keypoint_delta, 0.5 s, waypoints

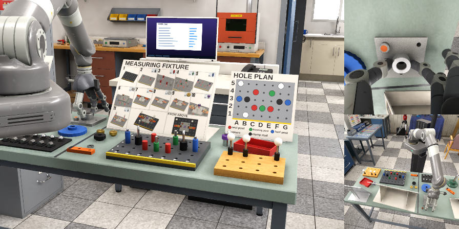R -357 422 1568, 2 100 3, 41 -3 91, 35, tips 0 -31 175, 30 95 176, 0 28 177, -30 98 175. Base. Camera 440, 0 26 97, 100 -1 0

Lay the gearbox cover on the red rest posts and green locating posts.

R500399501506499514494500487t500524492i500499500m500464484r500496501 B500500500
